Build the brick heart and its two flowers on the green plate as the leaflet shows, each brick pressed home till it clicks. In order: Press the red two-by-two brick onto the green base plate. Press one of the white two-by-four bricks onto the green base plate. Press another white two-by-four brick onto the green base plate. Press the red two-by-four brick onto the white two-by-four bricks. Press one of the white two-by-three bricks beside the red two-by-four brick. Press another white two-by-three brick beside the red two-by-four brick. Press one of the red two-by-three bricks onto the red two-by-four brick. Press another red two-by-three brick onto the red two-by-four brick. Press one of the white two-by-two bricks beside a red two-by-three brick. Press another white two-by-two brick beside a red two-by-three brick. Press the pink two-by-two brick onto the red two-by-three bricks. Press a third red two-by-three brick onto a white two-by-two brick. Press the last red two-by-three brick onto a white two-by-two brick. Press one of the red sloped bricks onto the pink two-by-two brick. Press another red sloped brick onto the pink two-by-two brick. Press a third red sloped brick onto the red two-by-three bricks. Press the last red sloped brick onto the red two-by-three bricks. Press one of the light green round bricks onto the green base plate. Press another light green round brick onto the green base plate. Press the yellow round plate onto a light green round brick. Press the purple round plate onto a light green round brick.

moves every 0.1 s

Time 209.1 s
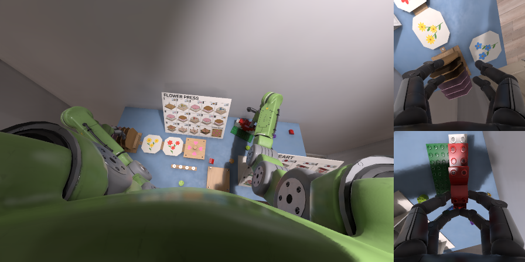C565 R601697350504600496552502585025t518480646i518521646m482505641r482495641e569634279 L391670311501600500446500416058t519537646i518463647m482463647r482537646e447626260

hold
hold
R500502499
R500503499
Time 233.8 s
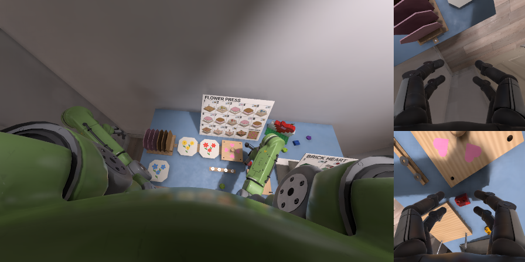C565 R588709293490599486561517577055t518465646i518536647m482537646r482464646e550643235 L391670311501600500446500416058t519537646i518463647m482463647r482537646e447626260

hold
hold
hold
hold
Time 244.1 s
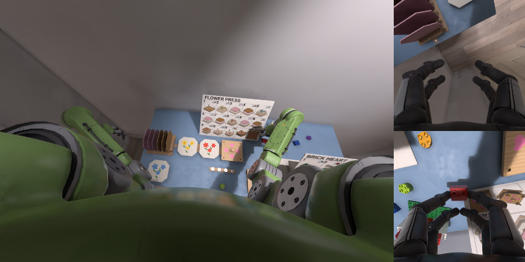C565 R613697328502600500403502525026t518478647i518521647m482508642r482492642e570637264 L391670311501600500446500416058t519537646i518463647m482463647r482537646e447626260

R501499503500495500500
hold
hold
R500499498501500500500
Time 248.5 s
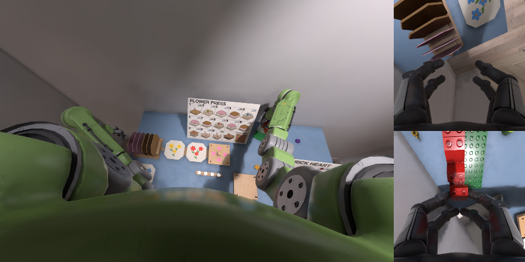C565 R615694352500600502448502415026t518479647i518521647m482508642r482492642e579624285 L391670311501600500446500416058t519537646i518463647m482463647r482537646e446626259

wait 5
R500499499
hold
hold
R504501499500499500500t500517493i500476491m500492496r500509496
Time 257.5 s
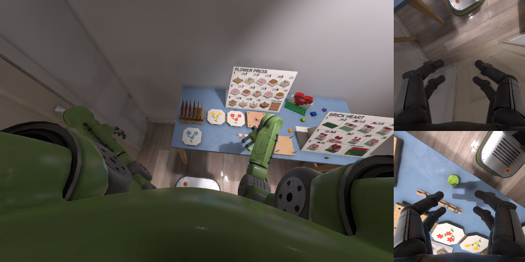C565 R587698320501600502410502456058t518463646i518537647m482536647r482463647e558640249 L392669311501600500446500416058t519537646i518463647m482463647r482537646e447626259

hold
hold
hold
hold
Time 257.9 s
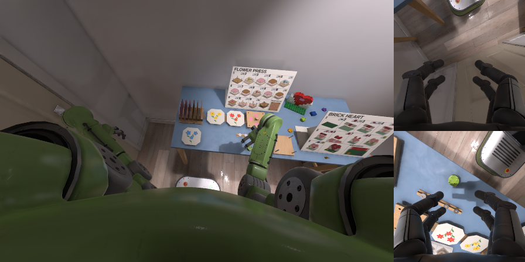C565 R587698320501600502410502456058t518463646i518537647m482536647r482463647e558640249 L391670311501600500446500416058t519537646i518463647m482463647r482537646e447626260

hold
hold
R502500498500501500500i500499500m500499500r500501500
R504501495500506500500t500505500i500495500m500495500r500505500
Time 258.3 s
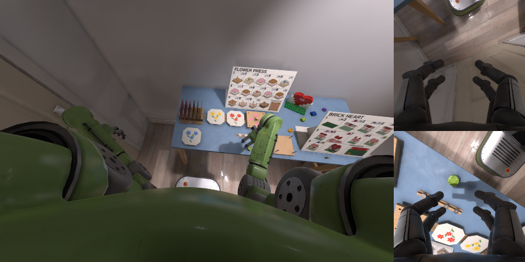C565 R587698320501600502410502457057t518463646i518537647m482536647r482464647e558640249 L391670311501600500446500416058t519537646i518463647m482463647r482537646e446626260

R506503491500513500500
R507508488500521500500t500501500i500498499m500498499r500502499
R509513486500526500500t500506499i500490498m500490498r500510498
R509514486500525500500t500501500i500499500m500499500r500501500
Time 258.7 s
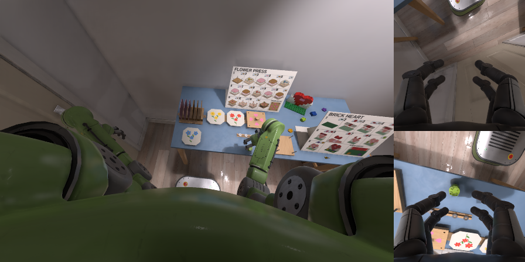C565 R591702315502600502401502489044t518469646i518529646m482529646r482471646e557641247 L391670311501600500446500416058t519537646i518463647m482463647r482537646e447626260

R508512488500522500500t500504499i500494499m500494499r500506499
R507507490500518500500t500498501i500503501m500504501r500496501
R506503492500513500500
R503501495r500496501
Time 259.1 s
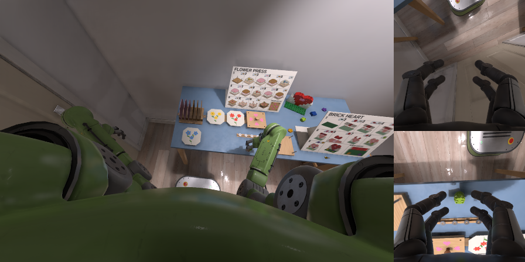C565 R593705312502600501401501512046t518468647i518530646m482530646r482470646e556642245 L391670311501600500446500416058t519537646i518463647m482463647r482537646e447626260

hold
R500499499500500500500
hold
R500501499
R500506499500500499500
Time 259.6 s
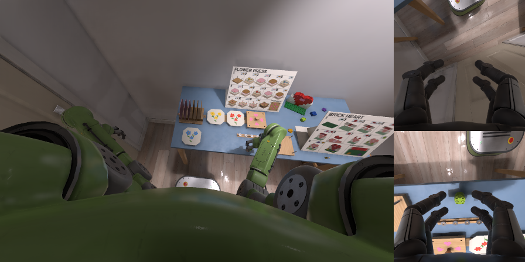C565 R593705312502600501401501513047t518468647i518531647m482532647r482468647e556642244 L391670311501600500446500416058t519537646i518463647m482463647r482537646e447626260

R499512499499501499500
R499517499
R500520498
R500517498
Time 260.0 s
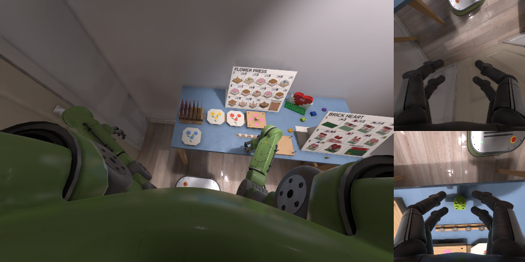C565 R593712312502600500401502514047t518468647i518531647m482532647r482468647e556643245 L391670311501600500446500416058t519537646i518463647m482463647r482537646e447626260

R500511499
R500505500
R500501499
hold
hold
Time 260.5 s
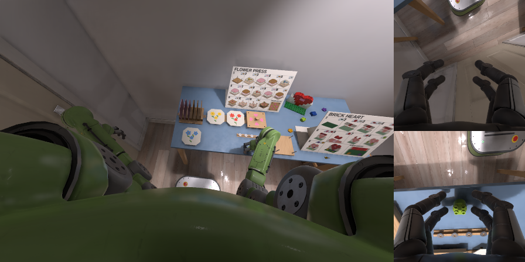C565 R593716312502600500401502514047t518468647i518531647m482532647r482468647e556643245 L391670311501600500446500416058t519537646i518463647m482463647r482537646e447626260

Rm500491500r500509500
Rr500510500
Rm500486497r500514497
Rm500486496r500514496
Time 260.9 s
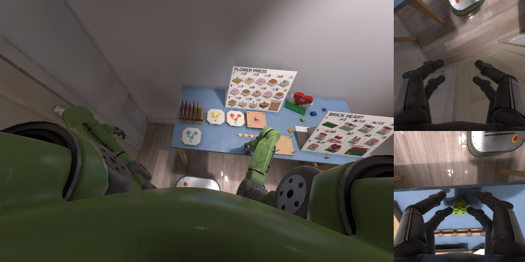C565 R593716312503600500401502514047t518468647i518531647m482520645r482480645e556643245 L391670311501600500446500416058t519537646i518463647m482463647r482537646e447626260

Rm500486496r500514496
Rm500487495r500513495
Rm500487495r500513495
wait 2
R500490499
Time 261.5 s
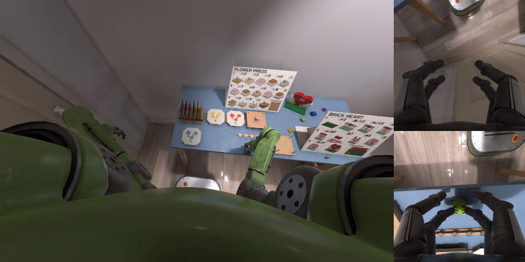C565 R593715312503600500401502514047t518468647i518531647m482518645r482483645e556643245 L391670311501600500446500416058t519537646i518463647m482463647r482537646e447626260

R501479500
R508469504501501500500
R514465505500503500500
R515463505500504501500
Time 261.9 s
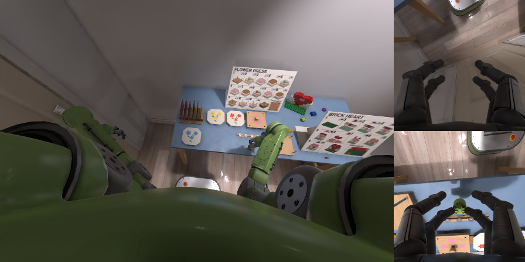C565 R597701314503600501401503517047t518468647i518531647m482518645r482483645e557642246 L391670311501600500446500416058t519537646i518463647m482463647r482537646e447626260

R514464504500504501500
R513470504500503500500
R511479504499503500500
R506489502
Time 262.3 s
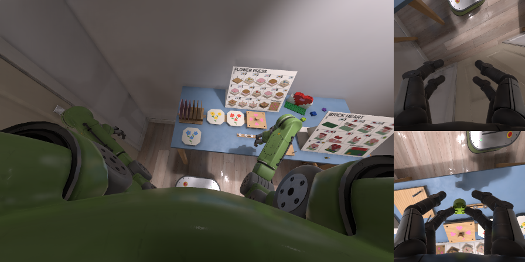C565 R602690316502600501402502521047t518468647i518531647m482518645r482483645e561639251 L391670311501600500446500416058t519537646i518463647m482463647r482537646e447626260

R502496500
hold
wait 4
R499500499
hold
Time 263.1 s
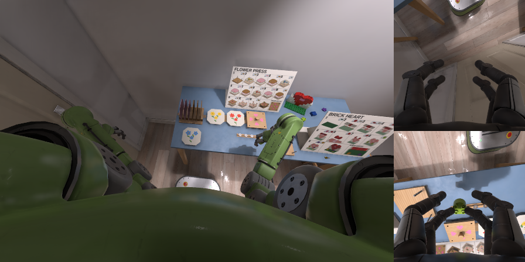C565 R602690316502600500402502521047t518468647i518531647m482518645r482483645e561639251 L391670311501600500446500416058t519537646i518463647m482463647r482537646e447626260

R500500499
hold
hold
B500497500
B500489500
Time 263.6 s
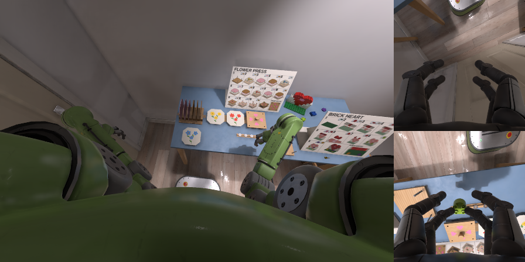C565 R602690316502600500402502521047t518468647i518531647m482518645r482483645e562639251 L392670311501600500446500416058t519537646i518463647m482463647r482537646e447626260

B500476500
B500464500
B500455500
B500448501
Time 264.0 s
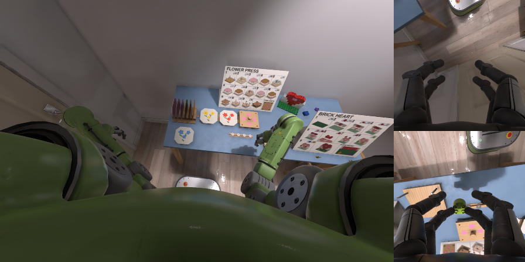C565 R604690315502600500402502521047t518468647i518531647m482518645r482483645e564639251 L393670311501600500446501416058t519537646i518463647m482463647r482537646e449626259

B500443501
B500443500
B500446500
B500452500
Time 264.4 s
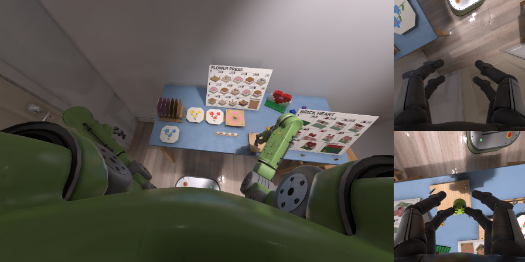C565 R601690316502600500402502521047t518468647i518531647m482518645r482483645e557639252 L391669311501600500446500416058t519537646i518463647m482463647r482537646e442626260

B500460500
B499470500
B499482500
B501493500
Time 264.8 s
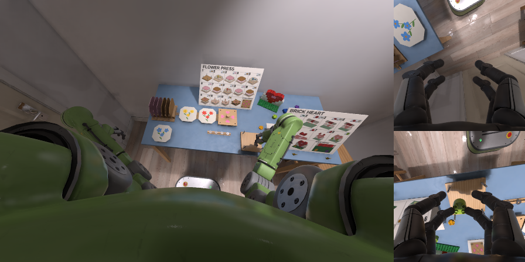C565 R600690316502600500402502521047t518468647i518531647m482518645r482483645e558639252 L390669311500600500446500416058t519537646i518463647m482463647r482537646e444626260

B507500500
B515501501
B524500501
B532500500
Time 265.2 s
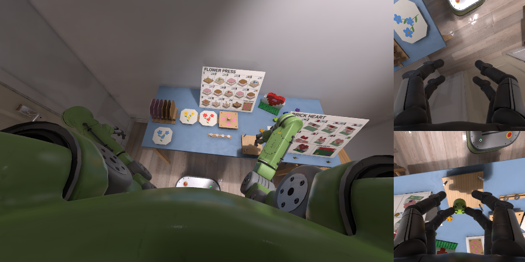C565 R603689317503600501402502521047t518468647i518531647m482518645r482483645e563639254 L392670312501600501446501416058t519537646i518463647m482463647r482537646e448626262

B540500499
B546500500
B551500500
B554500500
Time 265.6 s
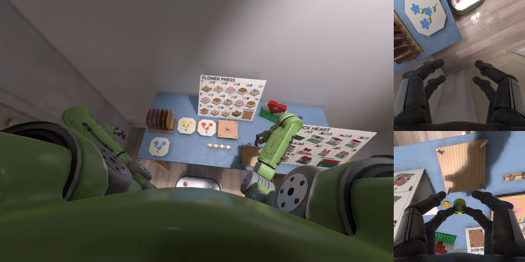C565 R602690316502600500402502521047t518468647i518531647m482518645r482483645e560639249 L391669311501600500446500416058t519537646i518463647m482463647r482537646e446626257

B555500500
B556500501
B555500500
B551500500
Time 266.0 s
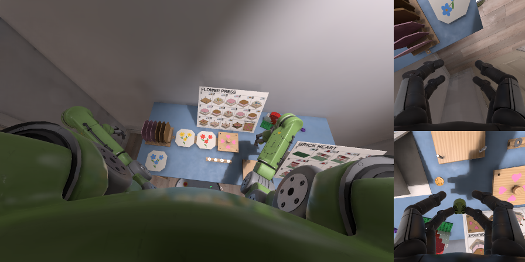C565 R602690316502600500402502521047t518468647i518531647m482518645r482483645e561639251 L391670311501600500446500416058t519537646i518463647m482463647r482537646e447626259

B547500500
B541500500
B534500500
B525500500
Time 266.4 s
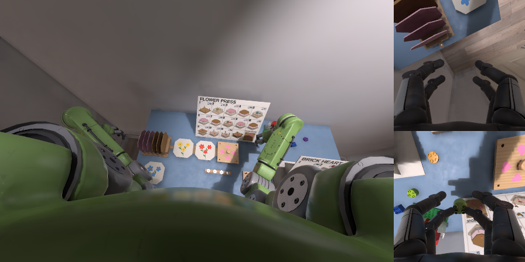C565 R602690315502600500402502521047t518468647i518531647m482518645r482483645e561639248 L391670310501600500446500416058t519537646i518463647m482463647r482537646e446626257

B517500500
hold
hold
hold
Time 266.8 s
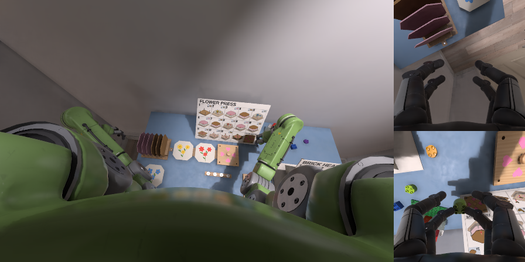C565 R602690315502600500402502521047t518468647i518531647m482518645r482483645e561639250 L391670310501600500446500416058t519537646i518463647m482463647r482537646e447626259

hold
hold
hold
hold
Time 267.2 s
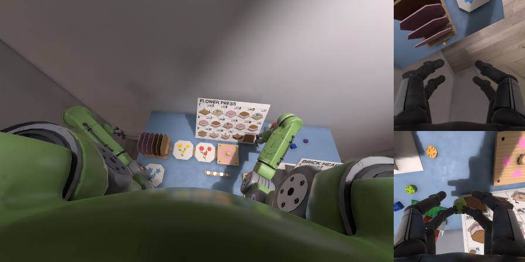C565 R602690316502600500402502521047t518468647i518531647m482518645r482483645e561639252 L391670311501600500446500416058t519537646i518463647m482463647r482537646e447626260

hold
hold
hold
R512501500500502500500
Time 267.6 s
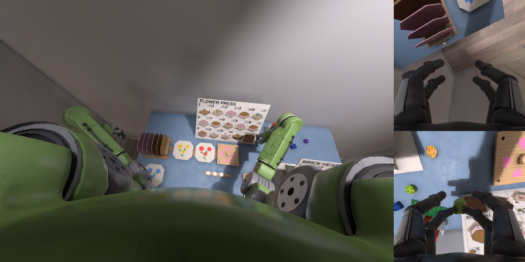C565 R602690316502600500402502522047t518468647i518531647m482518645r482483645e561639252 L391670311501600500446501416058t519537646i518463647m482463647r482537646e447626260

R525503503500505500500
R536506505500507500500
R543510505500508500500
R546514504501509500500
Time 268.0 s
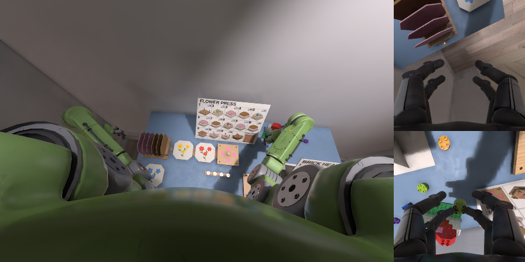C565 R619694318501600499405501532047t518468647i518531647m482518645r482483645e569638258 L391670311501600500446500416058t519537646i518463647m482463647r482537646e447626260

R546517502501510499500
R545519501501510499500
R543519502501509499500
R538519503501509499500
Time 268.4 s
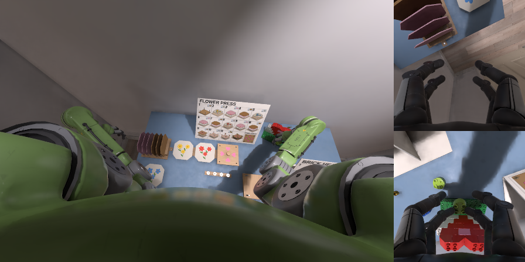C565 R638703320501600500411501545047t518468647i518531647m482518645r482483645e581634266 L391670311501600500446501416058t519537646i518463647m482463647r482537646e446626260

R532519504500508499500
R520518502500505498500
R509515500501502498500
R502509499501501499500 L499500499
